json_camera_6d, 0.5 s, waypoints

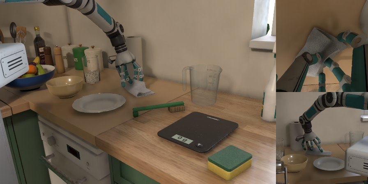R -28 -59 1258, 33 91 24, 94 -32 -8, 32, tips 0 -10 148, 61 -20 147, 7 8 147, -31 42 147, -111 -36 130. Camera 390, -5 -94 -32
{"arm": {"position": [-0.028, -0.059, 1.258], "rotation": [0.000, -0.255, 0.967, 0.944, -0.318, -0.084], "gripper": 0.032, "thumb": [0.000, -0.010, 0.148], "index": [0.061, -0.020, 0.147], "middle": [0.007, 0.008, 0.147], "ring": [-0.031, 0.042, 0.147], "little": [-0.111, -0.036, 0.130]}}

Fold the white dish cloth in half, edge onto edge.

{"arm": {"position": [-0.018, -0.058, 1.257], "rotation": [-0.009, -0.267, 0.964, 0.941, -0.328, -0.083], "gripper": 0.019, "thumb": [0.000, -0.006, 0.146], "index": [0.061, -0.020, 0.147], "middle": [0.001, 0.002, 0.143], "ring": [-0.032, 0.045, 0.147], "little": [-0.111, -0.036, 0.129]}}
